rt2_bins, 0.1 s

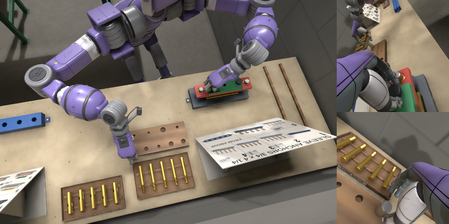R 504 -373 81, 0 0 -100, 94 -35 0, 41, tips 15 19 124, 24 75 125, 6 75 125, -10 40 66. L 471 57 138, 0 0 -100, 14 99 0, 22, tips 15 -27 124, 24 -64 125, 6 -64 126, -10 -43 55. Base. Camera 657 -340 920, -23 21 -95, 56 82 4

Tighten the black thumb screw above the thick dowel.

0 128 128 128 128 128 128 144 128 128 128 128 128 128 128 128 128 128 128 128 128 128 128 128 128 128 185 128 129 128 128 128 128 128 128 128 128 128 128 128 128 128
